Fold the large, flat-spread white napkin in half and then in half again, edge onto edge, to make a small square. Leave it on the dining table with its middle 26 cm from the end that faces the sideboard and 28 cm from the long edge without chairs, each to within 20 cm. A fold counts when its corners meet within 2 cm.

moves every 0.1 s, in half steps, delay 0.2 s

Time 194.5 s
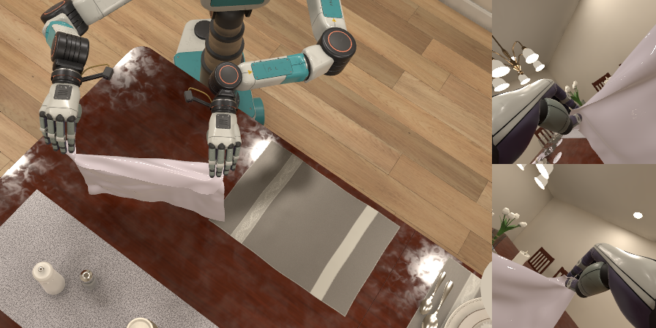C565 R440787384499571429499429429000t515542624i521553620m504550624r487547620l472550606e419823494 L521808382499574433501567574000t516456622i520439622m504447624r488449620l472447607e597799466

hold
hold
hold
hold
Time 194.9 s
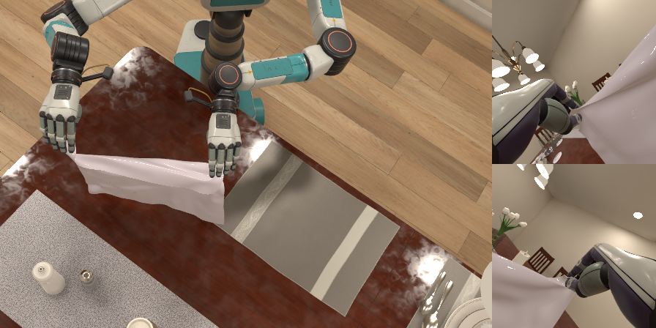C565 R440787384499571429499429429000t515542624i521553620m504550624r487547620l472550606e419823494 L521808382499575433501567574000t516456622i520439622m504447624r488449620l472447607e597799466

hold
hold
hold
hold
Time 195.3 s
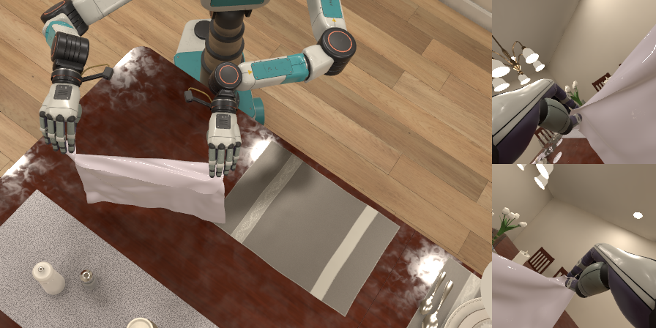C565 R440788384499571429499429429000t515542624i521553620m504550624r487547620l472550606e419823494 L521808382499575433501567575000t516456622i520439622m504447624r488449620l472447607e597799466

hold
hold
hold
hold
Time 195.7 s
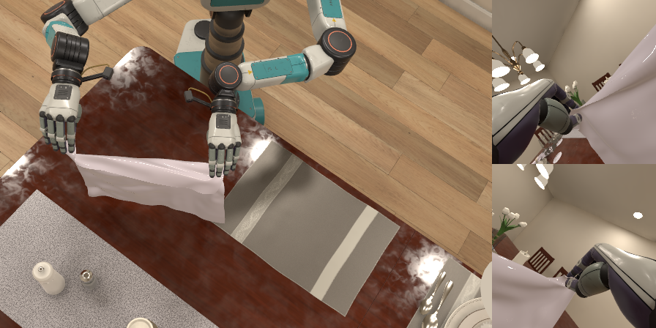C565 R440788384499571429499429429000t515542624i521553620m504550624r487547620l472550606e419823494 L521808382499575433501567575000t516456622i520439622m504447624r488449620l472447607e597799466

hold
R498492494 L500492494
R497484486 L497486486
R496478478 L494478479
